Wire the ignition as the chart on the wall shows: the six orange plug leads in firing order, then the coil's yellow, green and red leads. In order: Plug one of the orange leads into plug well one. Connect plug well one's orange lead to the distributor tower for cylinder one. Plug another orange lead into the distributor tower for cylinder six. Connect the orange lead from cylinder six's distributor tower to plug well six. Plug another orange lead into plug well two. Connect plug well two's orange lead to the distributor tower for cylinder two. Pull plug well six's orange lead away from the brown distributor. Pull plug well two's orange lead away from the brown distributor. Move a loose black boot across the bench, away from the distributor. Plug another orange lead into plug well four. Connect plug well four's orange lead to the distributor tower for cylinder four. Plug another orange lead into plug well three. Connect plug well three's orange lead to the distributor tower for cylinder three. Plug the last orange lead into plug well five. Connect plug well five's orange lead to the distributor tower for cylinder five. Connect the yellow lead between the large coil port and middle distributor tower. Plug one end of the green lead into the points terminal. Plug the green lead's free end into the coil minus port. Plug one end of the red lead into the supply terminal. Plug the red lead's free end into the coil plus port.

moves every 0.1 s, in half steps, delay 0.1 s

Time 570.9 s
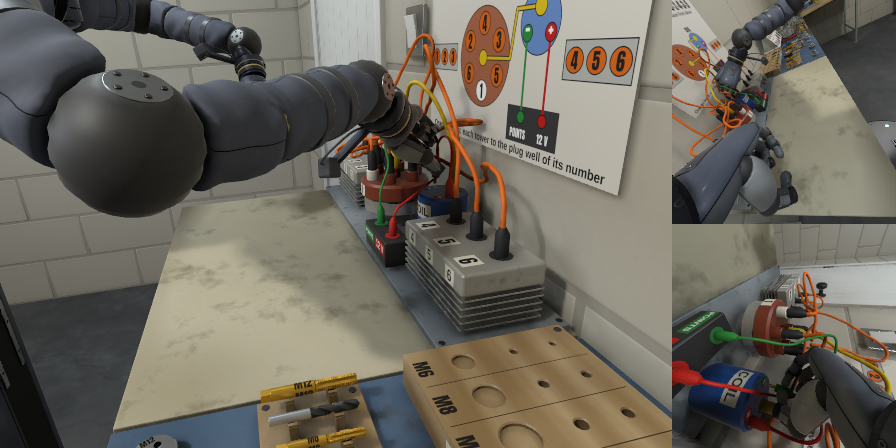C522 R533550420575565512484500599000t519536608i519557609m506545562r490543556l478541551e460515323 L449546485485598490447500585011t517471606i518435607m507456574r490460566l478461559e379476546

R503506503
R502508502
R502510502
R500508500
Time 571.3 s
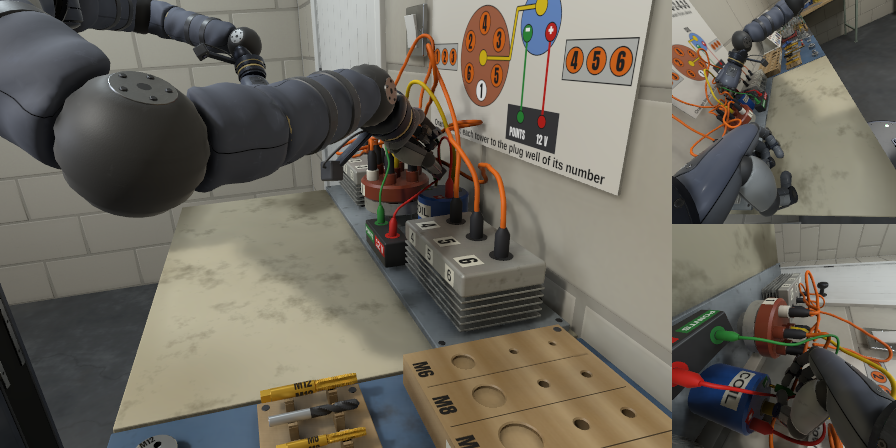C522 R533551420575565512484500599000t519536608i519557609m506545562r490543556l478541551e460515324 L449546485485598490447500585011t517471606i518435607m507456574r490460566l478461559e379476546

R498508500
R496508499
R496510499
hold
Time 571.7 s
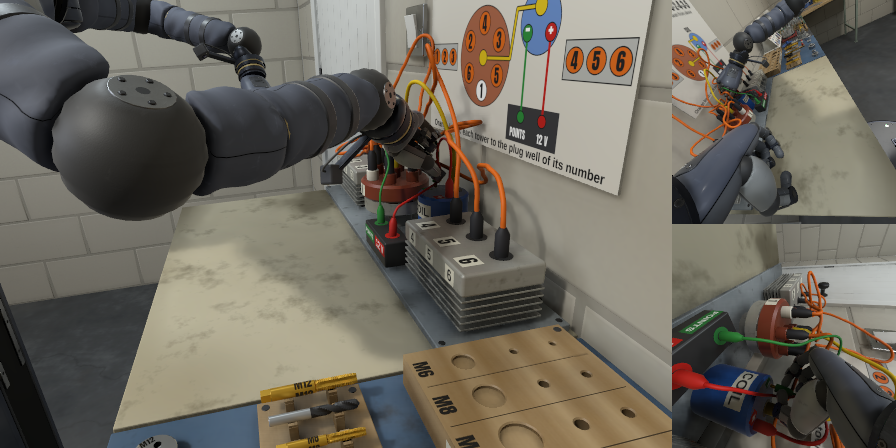C522 R533552420576564512484500599000t519536608i519557609m506545562r490543556l478541551e460516324 L449546485485598490447500585011t517471606i518435607m507456574r490460566l478461559e379476546

R498508500
R498508500
hold
hold
hold
